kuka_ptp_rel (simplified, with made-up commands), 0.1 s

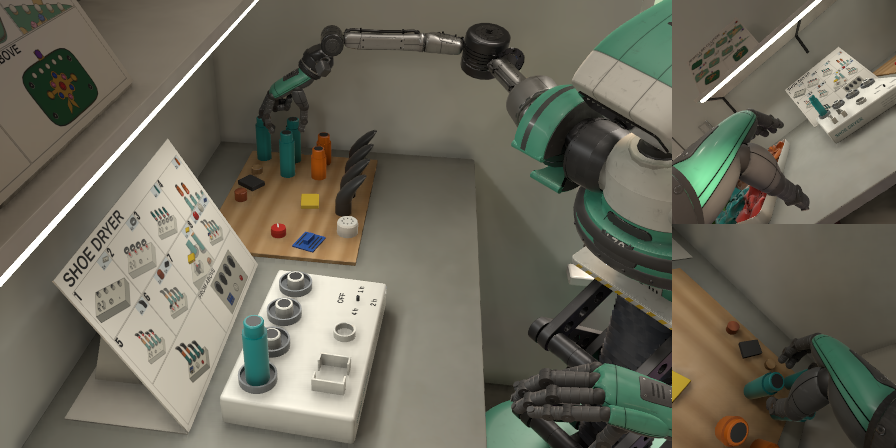R joints 69 112 -56 78 103 -54 1, 401 -727 136, 0 0 -100, 87 -50 0, 52, tips 15 13 125, 24 80 125, 7 80 125, -10 41 66, -22 39 60. L joints 31 56 10 115 101 -57 -29, 553 246 192, 41 -46 -79, -53 59 -62, 96, tips 15 12 123, 21 -106 124, 4 -106 125, -13 -107 122, -28 -104 102. Torso joints 128. Base. Camera 1053 578 806, -43 -72 -54, -86 51 1

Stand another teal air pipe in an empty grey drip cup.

R: PTP_REL {A1 0.05, A2 -0.02, A3 -1.06, A4 0.27, A5 0.14, A6 1.05, A7 0.05}
R: GRIP(52.2)
